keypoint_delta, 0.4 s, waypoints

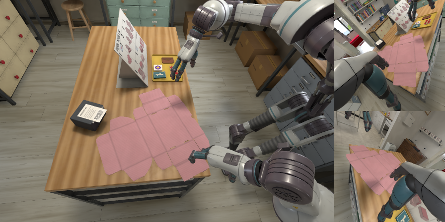R 129 583 653, 0 100 0, -66 0 -75, 119, tips 21 -13 152, 30 130 154, 6 130 155. L 200 577 159, 0 100 0, 85 0 -52, 119, tips 21 14 152, 30 -130 154, 6 -130 154. Base. Camera 1574, 5 83 56, 100 -6 0

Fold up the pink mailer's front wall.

R499501501500499499500499499t500500500 L499500500500500500500500500 B503438551
